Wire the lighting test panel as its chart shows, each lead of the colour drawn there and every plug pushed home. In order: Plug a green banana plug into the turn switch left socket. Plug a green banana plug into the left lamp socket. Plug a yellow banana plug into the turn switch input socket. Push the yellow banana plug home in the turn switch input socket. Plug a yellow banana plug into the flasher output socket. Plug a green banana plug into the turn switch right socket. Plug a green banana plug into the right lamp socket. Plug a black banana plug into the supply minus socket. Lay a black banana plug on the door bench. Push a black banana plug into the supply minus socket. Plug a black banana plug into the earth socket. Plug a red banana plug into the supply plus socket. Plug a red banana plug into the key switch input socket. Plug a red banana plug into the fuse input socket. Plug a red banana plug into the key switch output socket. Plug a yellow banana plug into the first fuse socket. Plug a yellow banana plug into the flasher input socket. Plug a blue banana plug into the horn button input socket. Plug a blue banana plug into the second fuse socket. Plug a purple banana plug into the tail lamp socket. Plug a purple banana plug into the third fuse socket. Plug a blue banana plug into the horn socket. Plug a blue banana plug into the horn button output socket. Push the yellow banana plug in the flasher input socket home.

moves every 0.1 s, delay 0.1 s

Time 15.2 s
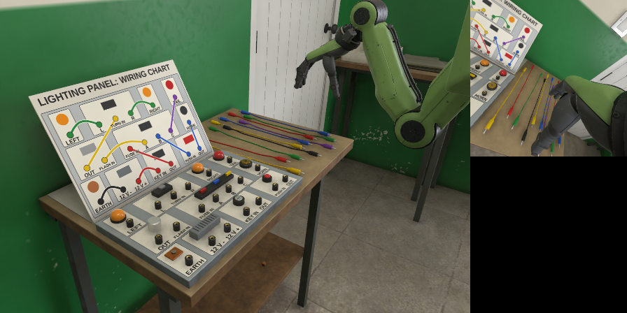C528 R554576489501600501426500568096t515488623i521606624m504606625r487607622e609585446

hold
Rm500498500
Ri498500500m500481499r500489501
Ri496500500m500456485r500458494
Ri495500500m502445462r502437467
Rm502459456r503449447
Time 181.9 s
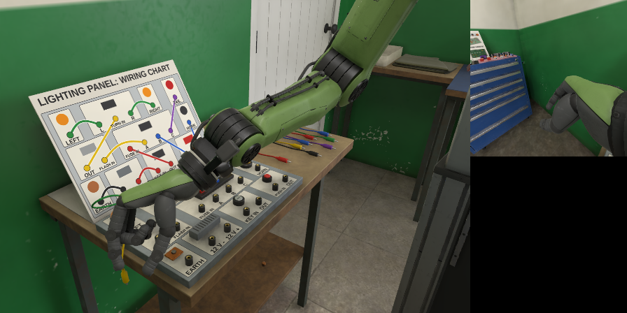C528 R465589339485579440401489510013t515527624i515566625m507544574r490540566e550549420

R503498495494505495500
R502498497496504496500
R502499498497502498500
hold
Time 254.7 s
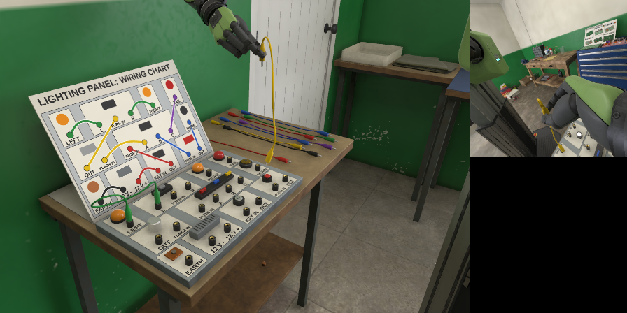C528 R515543450576563482480496402000t515537624i516559625m507545563r489543556e534474478

R501507498502501500500
R501509498502501500500
R501509498502500500500
R501509498502500500500
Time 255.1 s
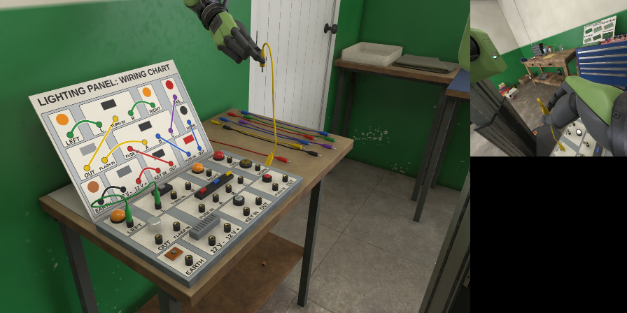C528 R516546449576563483479499402000t515537624i516559625m507545563r489543556e534474477

R501509498502501500500
R502510498502501500500
R502509499502500500500
R501509499502500500500
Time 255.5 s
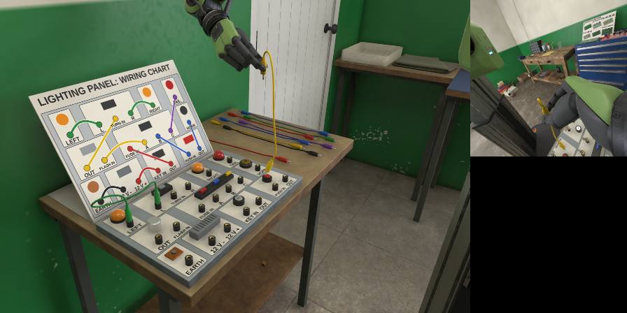C528 R516550448576563484478502402000t515537624i516559625m507545563r489543556e533475477

R501508498502501500500
R501508498502501500500
R501508498502500500500
R501509499502500500500
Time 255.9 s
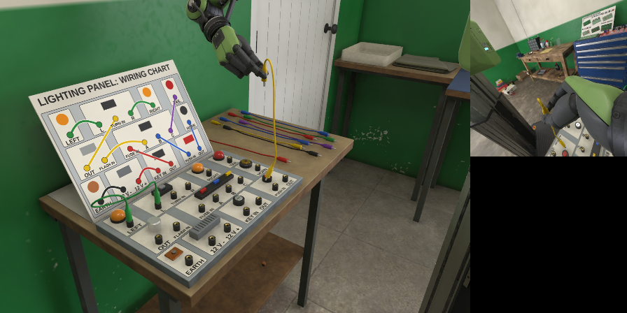C528 R517554448576564485477505403000t515537624i516559625m507545563r489543556e532476476

R500509499502501501500
R496505498502507503500
R491502498502513505500
R489501499501517505500
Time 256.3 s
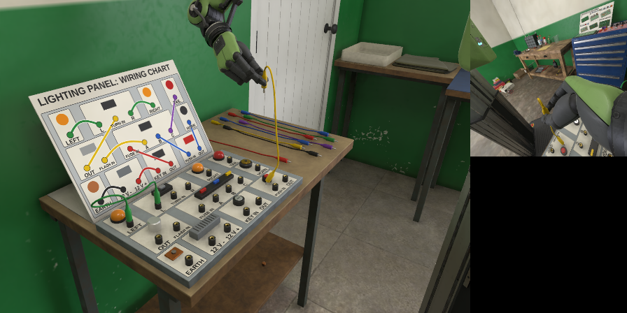C528 R516558447574565485474507404000t515537624i516559625m507545563r489543556e532477477

R488501499501518504500
R487501498500518504500
R486502497499518504500
R486503497499518503500
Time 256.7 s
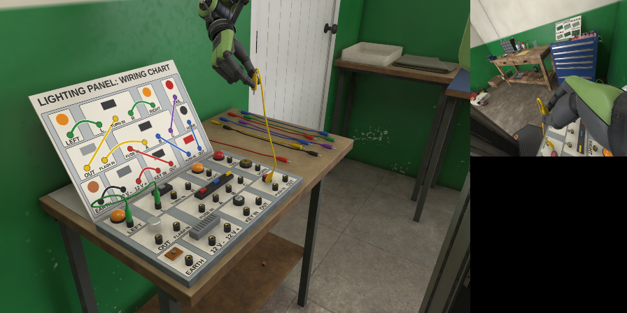C528 R510558446564570468450506414000t515537624i516559625m507545563r489543556e541478484

R486504498499518502500
R485504498499518502500
R485504498499518501500
R485505497498518501500
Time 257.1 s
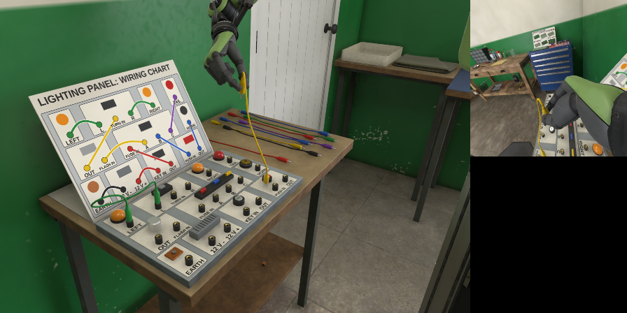C528 R503560444550572452429503430000t515537624i516559625m507545563r489543556e549482491

R486507497497518501500
R486508497497518501500
R486508497498518502500
R486509497497517502500
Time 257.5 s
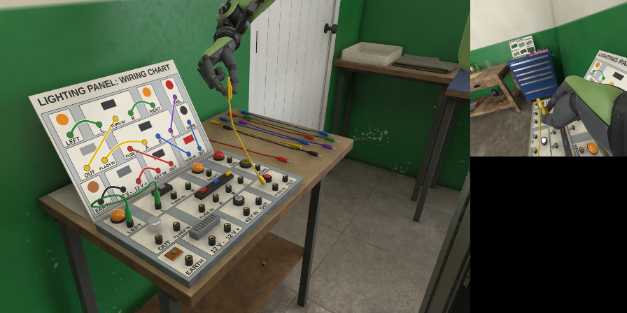C528 R496562443535570438413500451000t515537624i516559625m507545563r489543556e556488495

R487509496497517502500
R487510496496518502500
R488509496496517503500
R491510496497515503500
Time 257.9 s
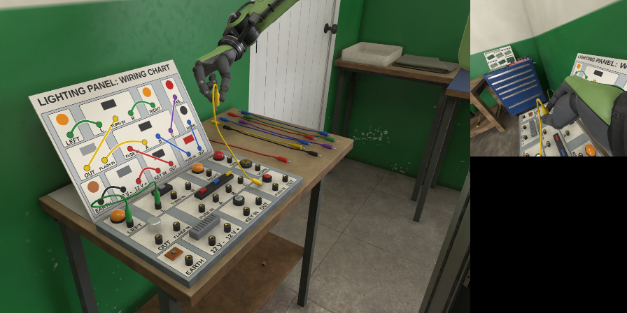C528 R488566441516568428403496475000t515537624i516559625m507545563r489543556e563496498

R492508496497513502500
R494506497498510502500
R496504498499506501500
R498502499
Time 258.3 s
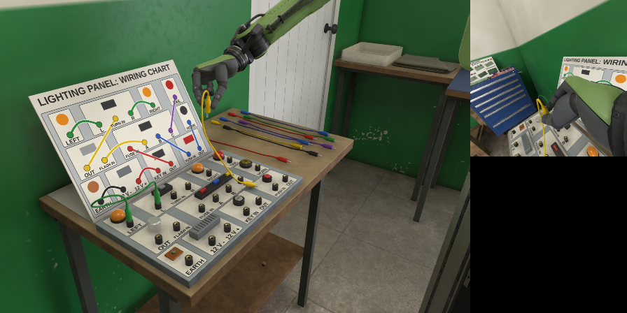C528 R484569440499565424400492494000t515537624i516559625m507545563r489543556e569505499

R499501500500501500500
hold
hold
hold
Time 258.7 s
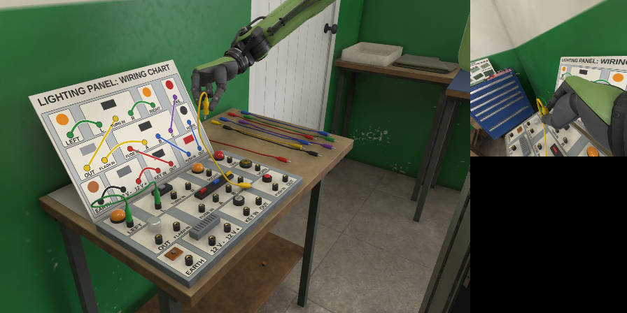C528 R483570440497564424400492497000t515537624i516559625m507545563r489543556e569507499

hold
hold
hold
hold
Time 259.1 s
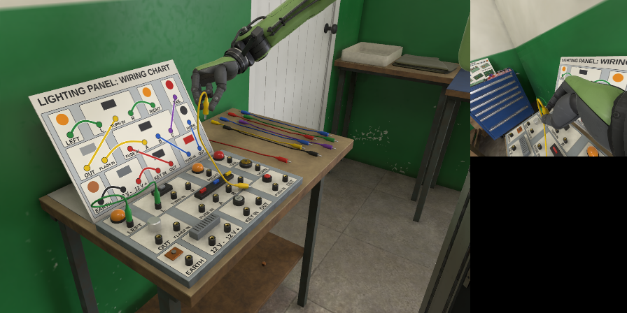C528 R483570440497564424400492497000t515537624i516559625m507545563r489543556e569507499

hold
hold
hold
hold
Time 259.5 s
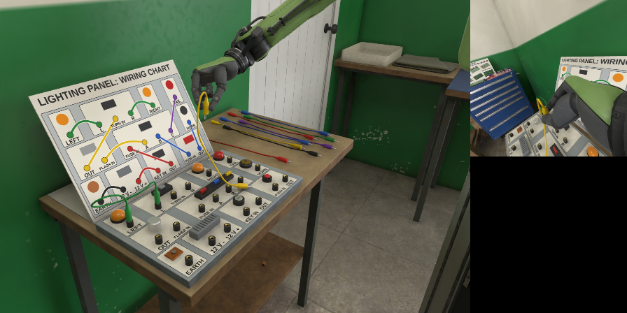C528 R484570440497564424400492497000t515537624i516559625m507545563r489543556e569507499

hold
hold
hold
R499501499499502501500
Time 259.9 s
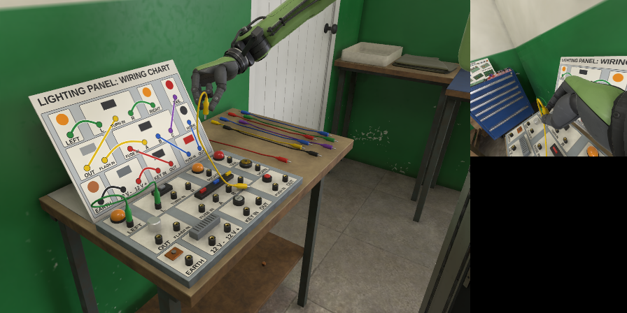C528 R484570440497564424400492497000t515537624i516559625m507545563r489543556e569507499

R498502498499505501500
R497504497498508501500
R495507497498511502500
R494510496497514502500
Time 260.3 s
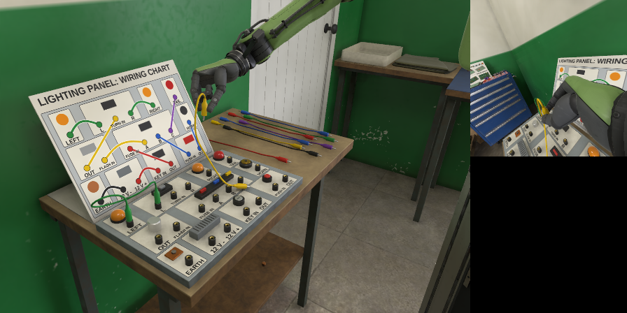C528 R482571439491563423401490504000t515537624i516559625m507545563r489543556e572510499

R494512496497517502500
R493513495497518502500
R493514495498518502500
R493515495498517501500
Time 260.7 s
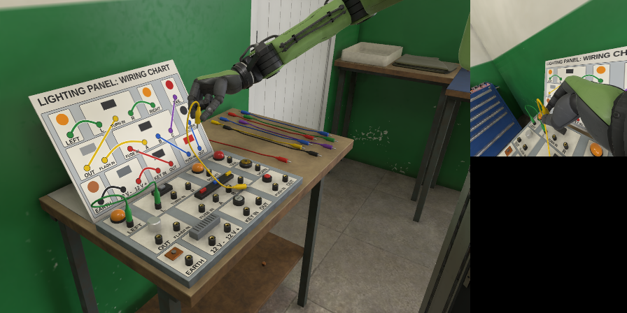C528 R479575438471559425405488527000t515537624i516559625m507545563r489543556e579525496

R493516495498517500500
R492518494498518498500
R490520492499518497500
R488523491500516496500
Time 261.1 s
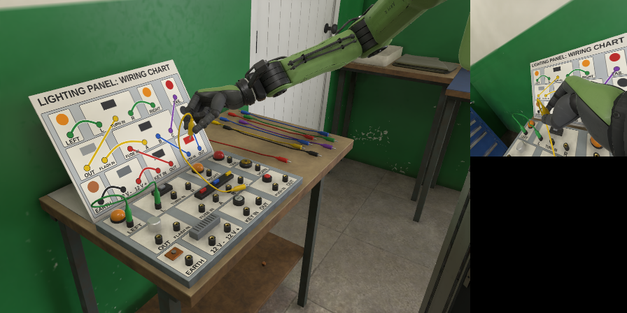C528 R475582437452557433415489552000t515537624i516559625m507545563r489543556e586544487

R485525490500514495500
R485525489500511494500
R486524488501508494500
R488521489502505494500
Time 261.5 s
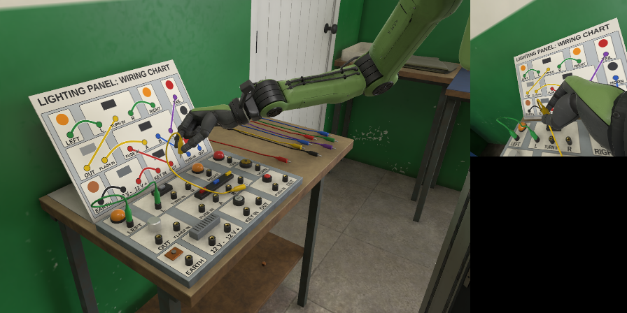C528 R468593434444561444427495568000t515537624i516558625m507545563r489543556e586562469

R490519491502503495500
R493516493501502496500
R495513494501501497500
R497508496
